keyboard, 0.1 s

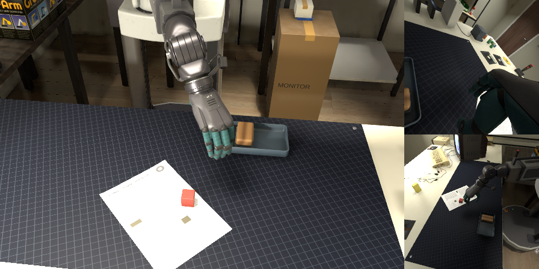R 41 621 666, 1 100 0, 52 0 -85, 54, tips 15 13 122, 21 81 123, 4 82 123, -13 83 120, -28 84 106. Camera 725, 0 67 75, 100 0 0

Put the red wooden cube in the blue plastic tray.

> a7 f1 s10 e4 x1
